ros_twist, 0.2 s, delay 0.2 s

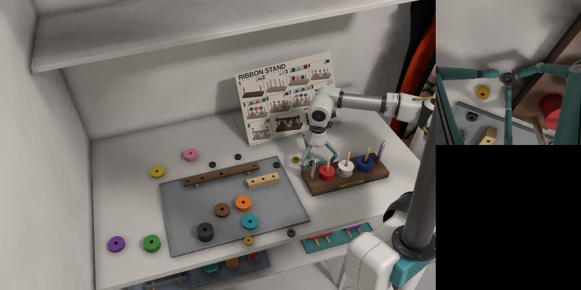R 550 -276 -17, 0 0 -100, -94 33 0, 41, tips 0 -27 168, 24 13 167, -23 13 167. Base. Camera -144 538 1133, 62 -36 -70, -55 -83 -7

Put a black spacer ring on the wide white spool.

twist: {linear: {x: 0.000, y: 0.000, z: 0.000}, angular: {x: 0.00, y: 0.00, z: 0.00}}
gripper: {position: 0.042}
thumb: {thumb_x: 0.000, thumb_y: 0.000, thumb_z: 0.000}
index: {index_x: 0.001, index_y: 0.006, index_z: 0.005}
middle: {middle_x: 0.000, middle_y: 0.005, middle_z: 0.004}
cmd_vel: {linear: {x: 0.000, y: 0.000}, angular: {z: 0.00}}
